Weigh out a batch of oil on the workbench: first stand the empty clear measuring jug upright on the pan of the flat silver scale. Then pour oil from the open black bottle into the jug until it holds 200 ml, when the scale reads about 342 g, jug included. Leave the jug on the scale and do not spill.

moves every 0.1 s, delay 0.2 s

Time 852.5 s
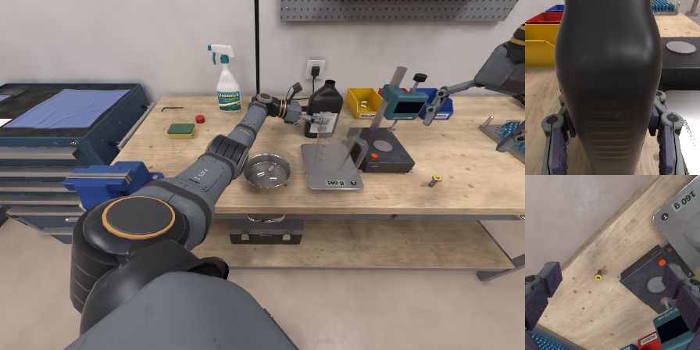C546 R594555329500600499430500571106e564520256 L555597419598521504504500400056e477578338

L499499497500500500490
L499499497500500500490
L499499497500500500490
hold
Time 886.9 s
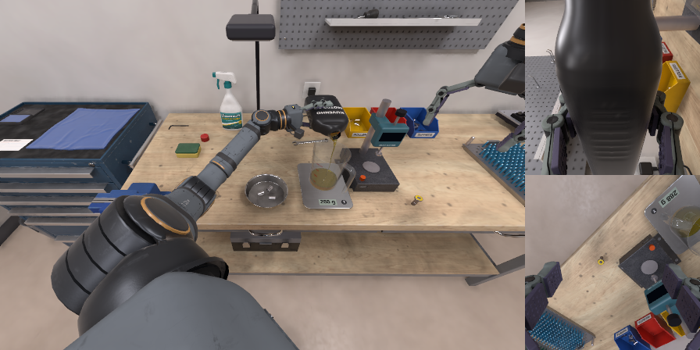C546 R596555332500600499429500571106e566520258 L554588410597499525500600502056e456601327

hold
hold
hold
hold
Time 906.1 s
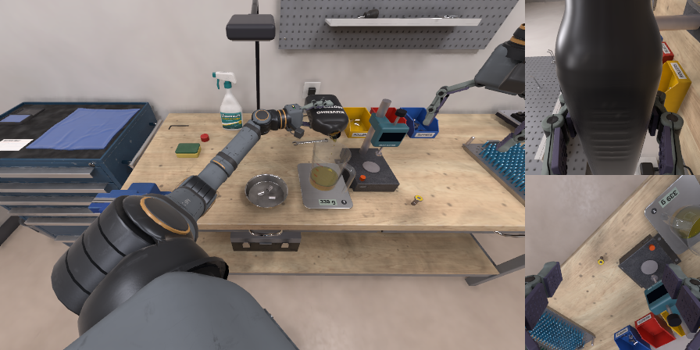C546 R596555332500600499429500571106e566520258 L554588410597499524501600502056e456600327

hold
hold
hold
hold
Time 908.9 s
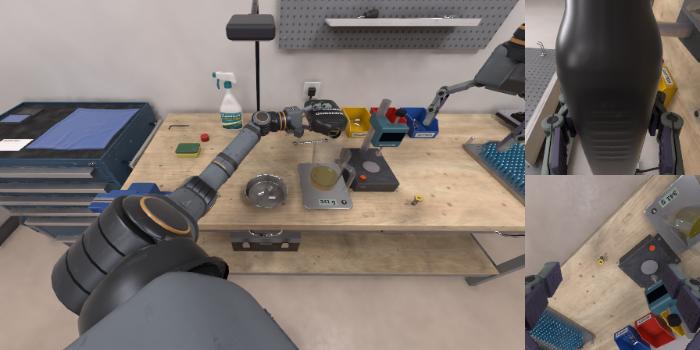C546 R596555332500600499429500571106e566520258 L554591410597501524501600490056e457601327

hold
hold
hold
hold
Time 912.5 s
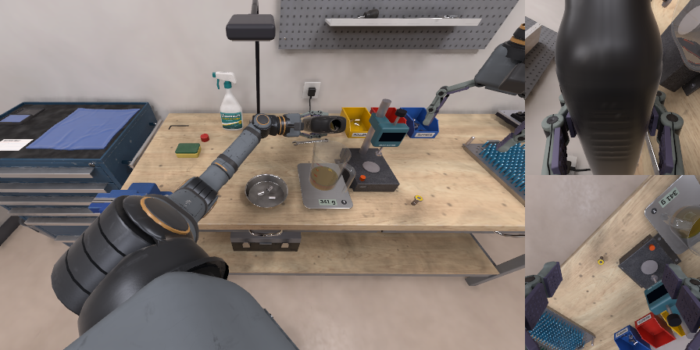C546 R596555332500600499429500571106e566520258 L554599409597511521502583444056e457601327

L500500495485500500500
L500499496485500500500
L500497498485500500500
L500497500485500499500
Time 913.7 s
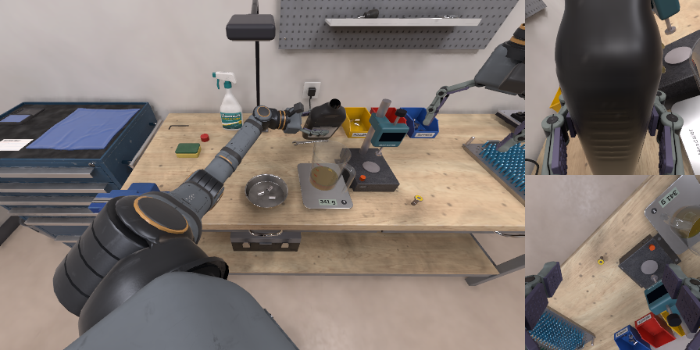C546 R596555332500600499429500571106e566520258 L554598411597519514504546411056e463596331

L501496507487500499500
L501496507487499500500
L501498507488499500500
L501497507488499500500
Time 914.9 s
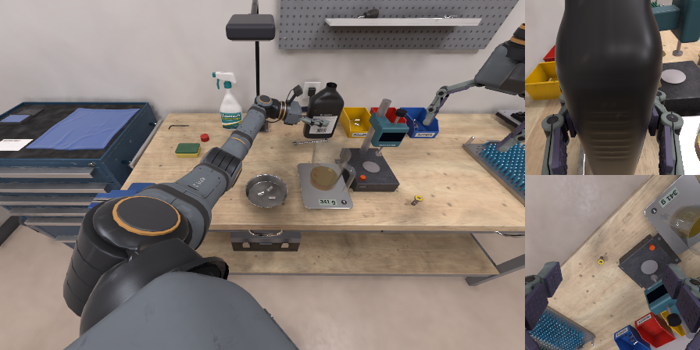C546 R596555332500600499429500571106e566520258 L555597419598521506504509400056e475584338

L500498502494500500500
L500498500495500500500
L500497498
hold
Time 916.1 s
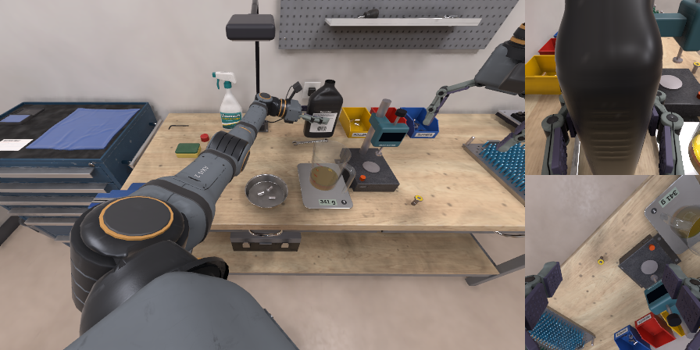C546 R596555332500600499429500571106e566520258 L556597422598521504504500400056e479576341

R499508495e501509501 L499505496e502504501
R499516495e501517500 L499513496e502513501
R499526495e500524500 L500523496e503520501
R499534495e501532501 L500531496e504522501
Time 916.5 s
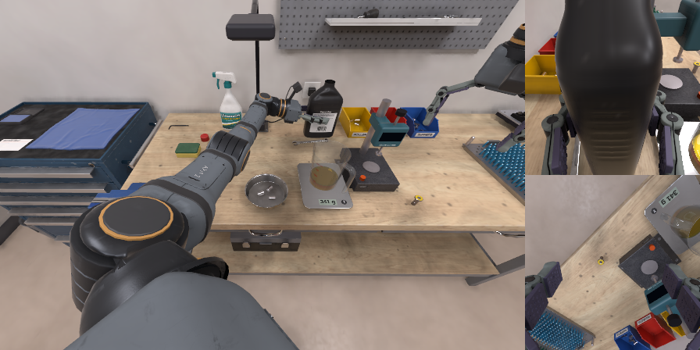C546 R596557331500600499429500571106e566521258 L556599422598521504504500400056e479577341

R499537495e501536502 L500534496e505524502
R498535496e502537502 L499532496e503527501
R498534495e502537502 L499530496e502529501
R498533494e502537502 L498529495e501530500
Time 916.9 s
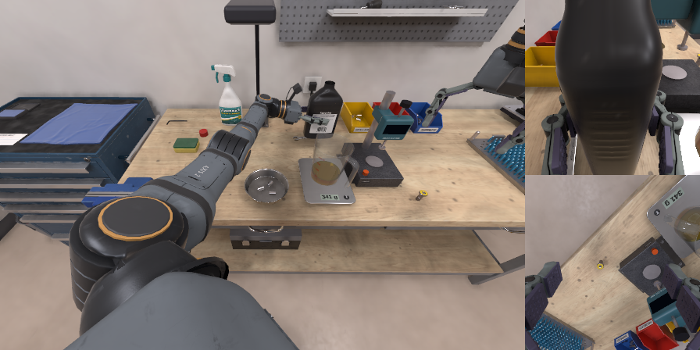C547 R597563328500600499430500571106e566526255 L558605419598521503503500400056e481581338

R498530494e502536501 L498526495e500532500
R499524494e503534502 L499520495e499531500
Re503525502 L499511496e500520500
hold
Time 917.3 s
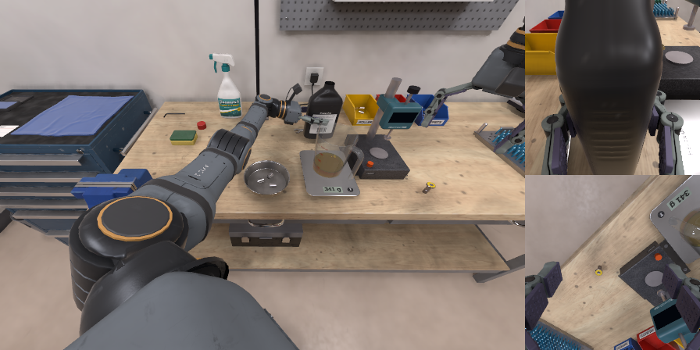C547 R592562328500600499429500571106e562524255 L552604418598521504504500400056e476580337

hold
hold
hold
hold
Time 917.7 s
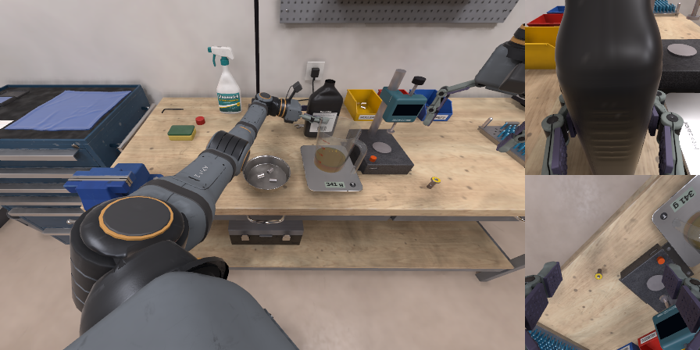C547 R599558327500600499430500572106e568522254 L560600418598521503503500400056e482579337

hold
L500498495
L500499493
L500500493
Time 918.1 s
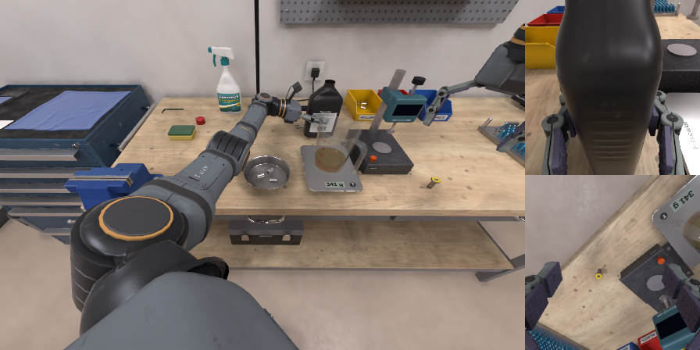C547 R599558327500600499430500572106e568523254 L560600418598521503503500400056e483579337

L499501493
L499501495
L499501496
L499500496
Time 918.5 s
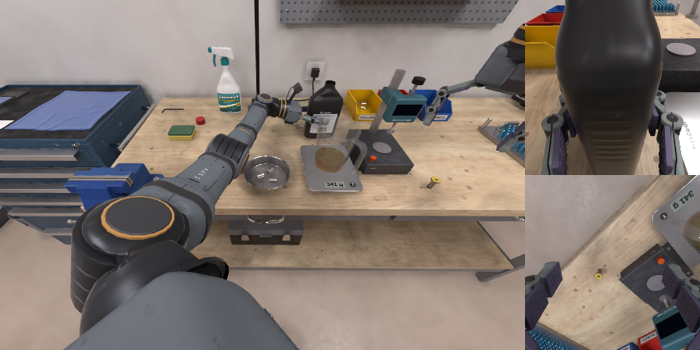C547 R599558327500600499430500572106e569523254 L560601417598521503503500400056e482581337

hold
hold
L499498496
hold
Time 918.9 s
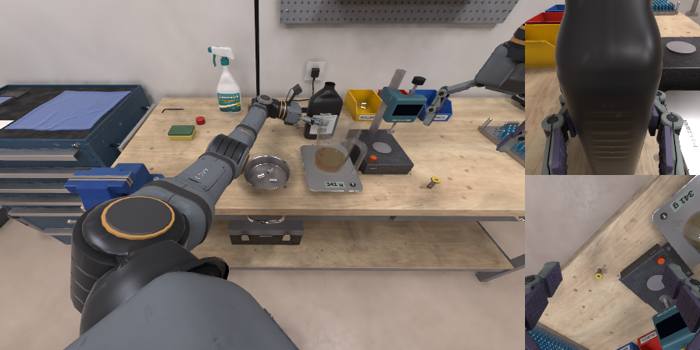C547 R599558327500600499430500572106e569523254 L560602417598521503503500400056e482581337

hold
hold
hold
hold
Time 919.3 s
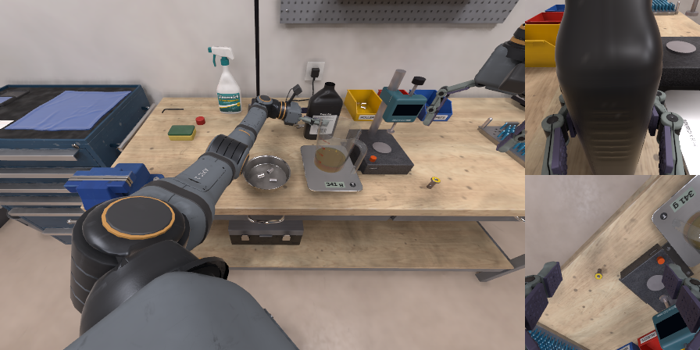C547 R599558327500600499430500572106e569523254 L560602417598521503503500400056e482581337

L499497495
hold
hold
hold
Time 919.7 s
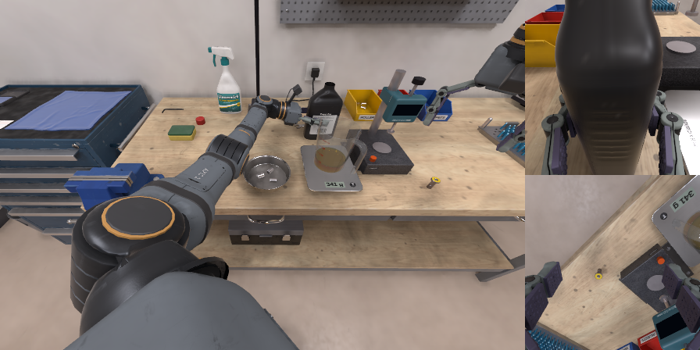C547 R599558327500600499430500572106e569523254 L560602417598521503503500400056e482581337

hold
L499498496500500500515
L499498496500500500507
hold
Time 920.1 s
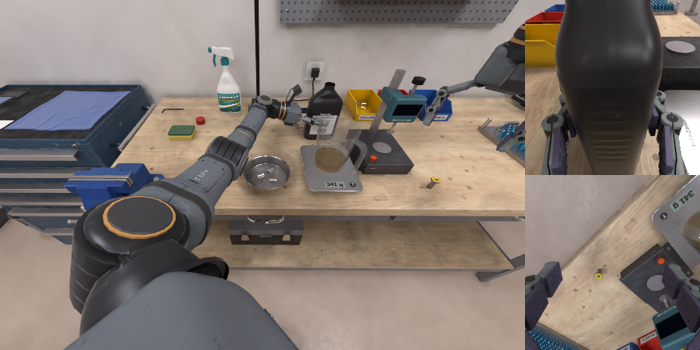C547 R599558327500600499430500572106e569523254 L560602417598521503503500400056e481582336

hold
L500499496500500500515
hold
hold
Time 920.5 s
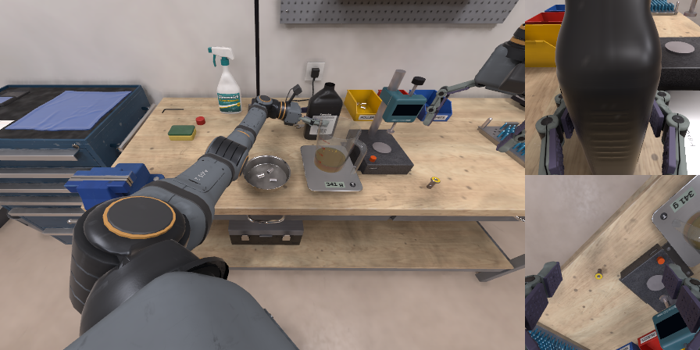C547 R599558327500600499430500572106e569523254 L560602417598521503503500400063e481582337

hold
hold
L499498497
L499498497500500500514
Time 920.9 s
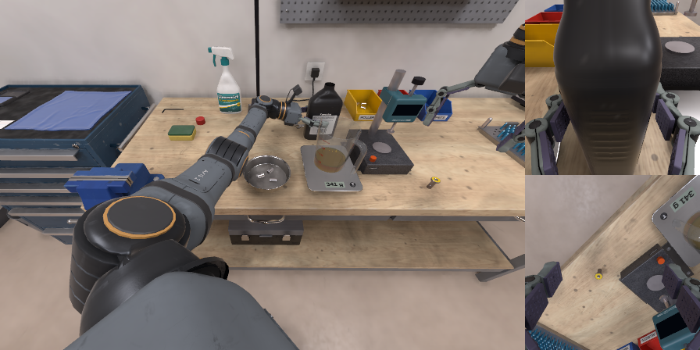C547 R599558327500600499430500572106e569523254 L560602416598521503503500400078e481582337

hold
hold
hold
L499498497500500500514
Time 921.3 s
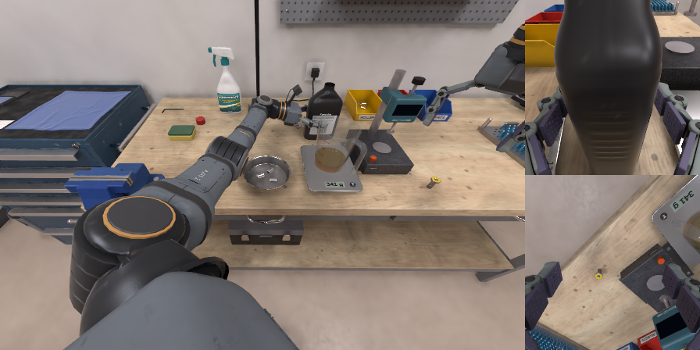C547 R599558327500600499430500572106e569523254 L560602417598521502503500400092e482582337

L497498497
L494498498
L490497497
L487497497
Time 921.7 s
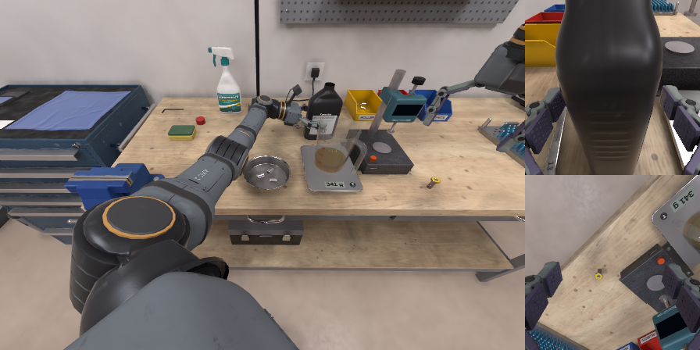C547 R599558327500600499430500572106e569523254 L560602417598521502503499400106e481582337

L484497496
L483497496
L481496496
L480494496
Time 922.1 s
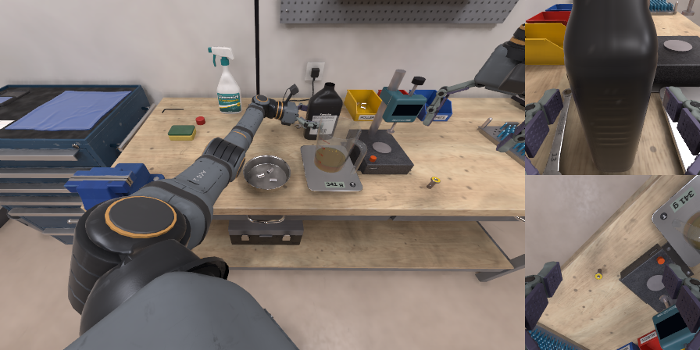C547 R599558327500600499430500572106e569523254 L556602417598521502503499400106e478584336

L479492496
L477491496
L477491496
L476490496
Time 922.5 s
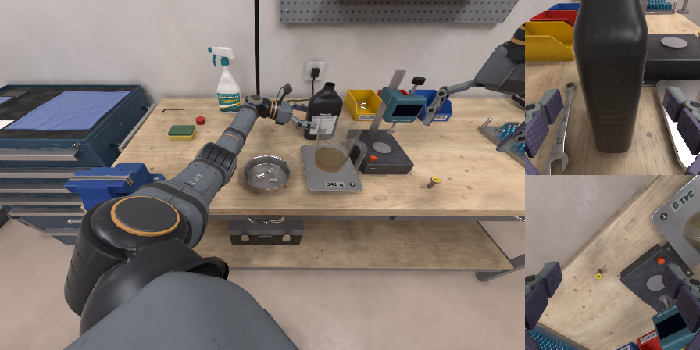C547 R599558327500600499430500572106e569523254 L549600416598521503503499400106e472587336

L476490496
L476489496
L477488496
L478485495
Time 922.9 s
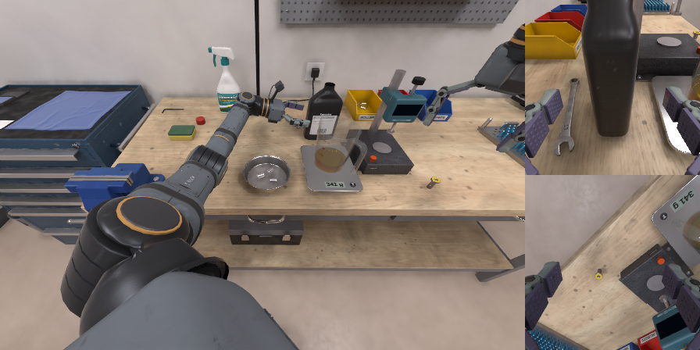C547 R599558327500600499430500572106e569523254 L542598416598521503503499400106e466588335

L479482495
L479479494
L480476495
L481475495
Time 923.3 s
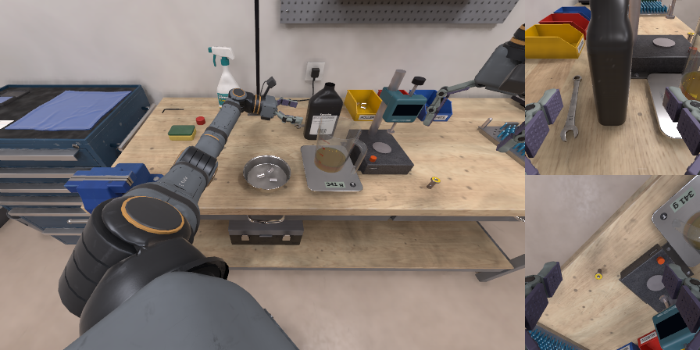C547 R599558327500600499430500572106e569523254 L536594415598521503503499400106e459588335

L482475495
L483477496
L485478496
L487480497
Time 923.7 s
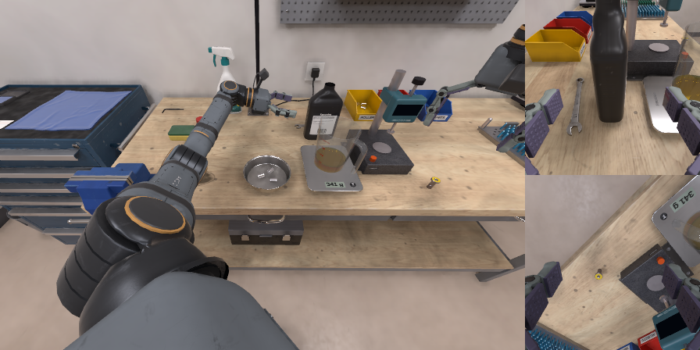C547 R599558327500600499430500572106e569523254 L531587415598521503503499400106e454586335

L489481496
L491484496
L494488496
hold
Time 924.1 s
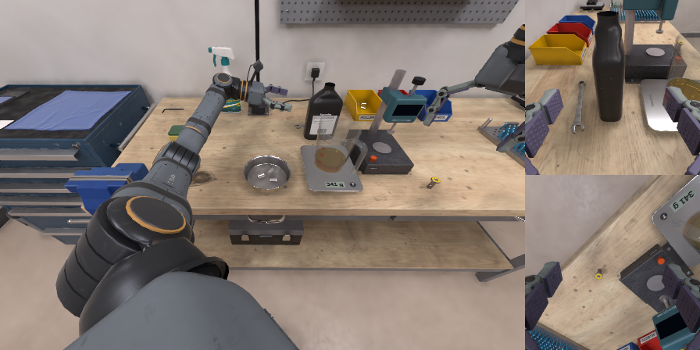C547 R599558327500600499430500572106e569523254 L526581414598521503503499400106e451584335

hold
hold
hold
hold
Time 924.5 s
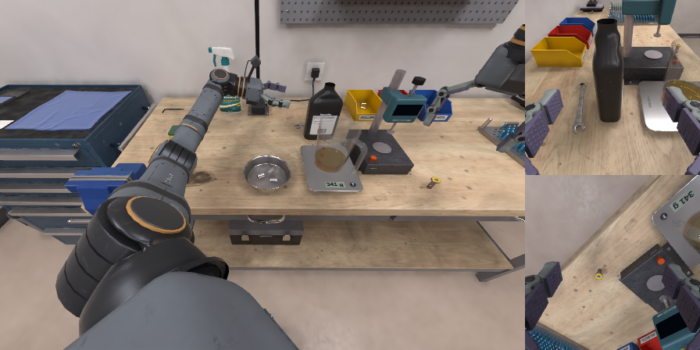C547 R599558327500600499430500572106e569523254 L526579414598521502503499400106e450583335

hold
L499499499
hold
hold
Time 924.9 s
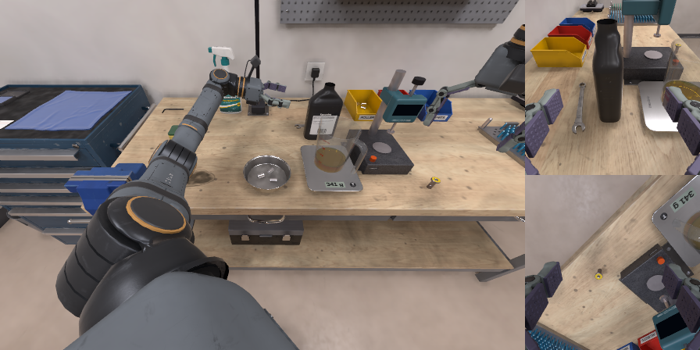C547 R599558327500600499430500572106e569523254 L526579414598521502503499400106e450583335

hold
L500498498
hold
hold
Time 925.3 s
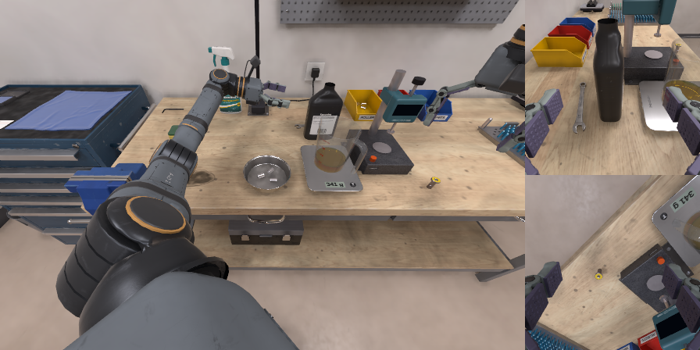C547 R599558327500600499430500572106e569523254 L525580414598521502503499400106e450583335

hold
hold
hold
hold
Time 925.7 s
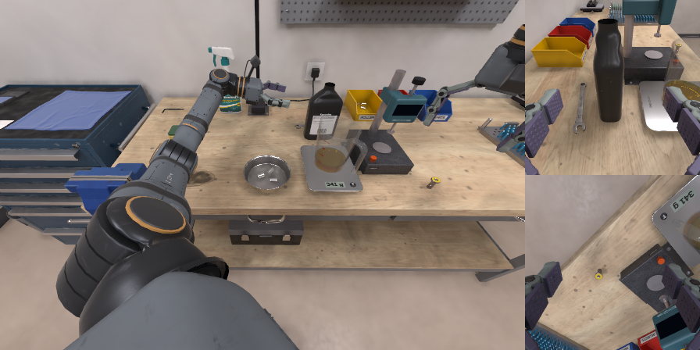C547 R599558327500600499430500572106e569523254 L525579414598521502503499400106e450583335

hold
hold
hold
hold
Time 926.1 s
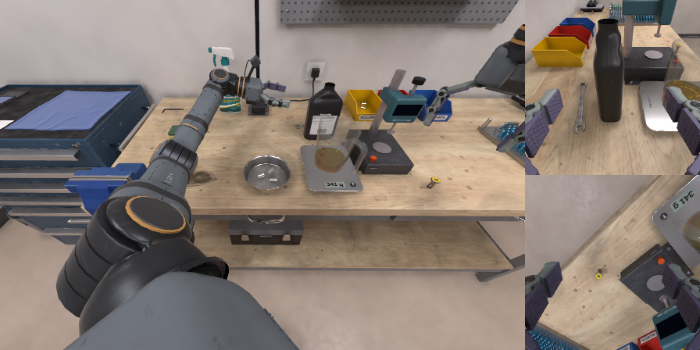C547 R599558327500600499430500572106e569523254 L525579414598521502503499400106e450583335

hold
hold
hold
hold
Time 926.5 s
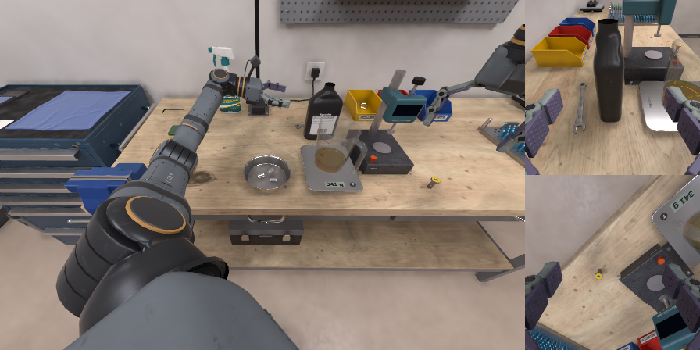C547 R599558327500600499430500572106e569523254 L525579414598521502503499400106e450583335

hold
hold
hold
hold
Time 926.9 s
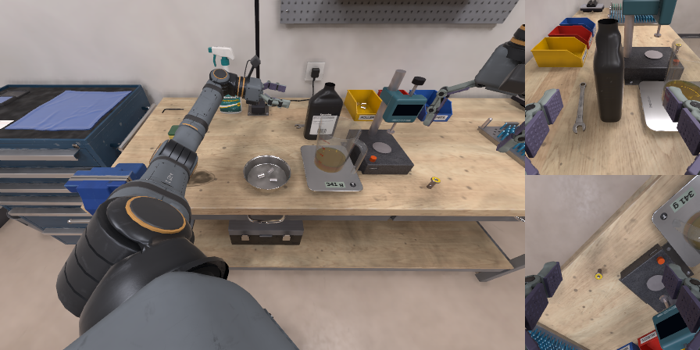C547 R599558327500600499430500572106e569523254 L525579414598521502503499400106e450583335

done
